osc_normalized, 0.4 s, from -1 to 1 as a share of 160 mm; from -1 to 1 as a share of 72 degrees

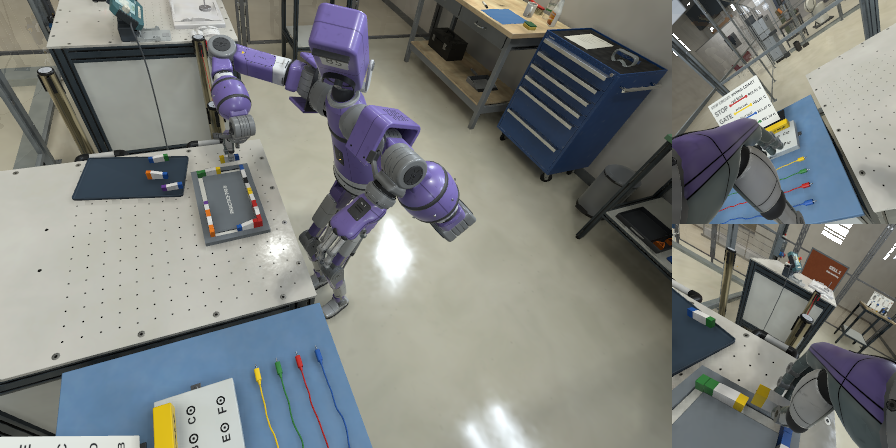R 357 -253 93, 13 -3 -99, -24 -97 0, 10, tips 15 34 124, 24 58 126, 7 59 125, -10 42 57. L 377 442 351, 0 0 -100, -100 0 0, 96, tips 15 12 123, 21 -106 124, 4 -106 125, -13 -107 122. Base. Camera 723 791 978, -44 -49 -75, -81 57 11

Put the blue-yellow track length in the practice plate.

[-0.002, -0.015, -0.052, -0.018, 0.008, -0.017, 1.00, 0.000, 0.000, 0.000, 0.000, 0.000, 0.000, 0.000, 0.000, 0.000, 0.000, 0.000, 0.000, 0.000, 0.000, 0.000, 0.000, 0.000, 0.000, -1.00, 0.000, 0.000, 0.000, 0.000, 0.000, 0.000, 0.000, 0.000, 0.000, 0.000, 0.000, 0.000, 0.000, 0.000, 0.000]
